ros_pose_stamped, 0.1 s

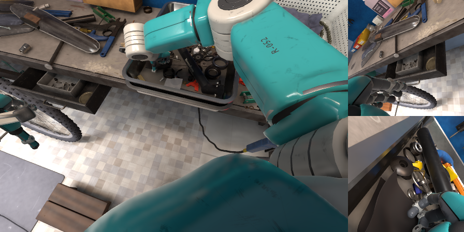R 454 -169 34, 2 -2 -100, 56 -83 3, 16, tips 10 14 71, 10 51 72, 4 28 47, -7 27 41, -14 26 37. L 314 129 152, 0 0 -100, -100 0 0, 63, tips 10 8 81, 14 -69 82, 3 -70 83, -8 -70 80, -19 -69 68. Camera 105 -31 378, 42 -23 -88, -49 -87 0
right_pose: {position: {x: 0.4537, y: -0.1694, z: 0.0336}, orientation: {x: 0.956, y: 0.294, z: 0.008, w: 0.014}}
right_gripper: {position: 0.0161}
right_thumb: {thumb_x: 0.0097, thumb_y: 0.0138, thumb_z: 0.0712}
right_index: {index_x: 0.0104, index_y: 0.0513, index_z: 0.0717}
right_middle: {middle_x: 0.0044, middle_y: 0.0284, middle_z: 0.0468}
right_ring: {ring_x: -0.0069, ring_y: 0.0267, ring_z: 0.0414}
right_little: {little_x: -0.0138, little_y: 0.0259, little_z: 0.0372}
left_pose: {position: {x: 0.3140, y: 0.1289, z: 0.1517}, orientation: {x: 0.707, y: -0.707, z: -0.001, w: 0.000}}
left_gripper: {position: 0.0634}
left_thumb: {thumb_x: 0.0099, thumb_y: 0.0076, thumb_z: 0.0813}
left_index: {index_x: 0.0139, index_y: -0.0694, index_z: 0.0821}
left_middle: {middle_x: 0.0027, middle_y: -0.0698, middle_z: 0.0827}
left_ring: {ring_x: -0.0083, ring_y: -0.0702, ring_z: 0.0802}
left_little: {little_x: -0.0186, little_y: -0.0687, little_z: 0.0676}

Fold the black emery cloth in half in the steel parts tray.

right_pose: {position: {x: 0.4536, y: -0.1695, z: 0.0331}, orientation: {x: 0.956, y: 0.294, z: 0.009, w: 0.019}}
right_gripper: {position: 0.0104}
right_thumb: {thumb_x: 0.0107, thumb_y: 0.0175, thumb_z: 0.0714}
right_index: {index_x: 0.0107, index_y: 0.0485, index_z: 0.0718}
right_middle: {middle_x: 0.0044, middle_y: 0.0284, middle_z: 0.0452}
right_ring: {ring_x: -0.0069, ring_y: 0.0267, ring_z: 0.0395}
right_little: {little_x: -0.0136, little_y: 0.0259, little_z: 0.0361}
left_pose: {position: {x: 0.3140, y: 0.1287, z: 0.1516}, orientation: {x: 0.707, y: -0.707, z: -0.002, w: 0.001}}
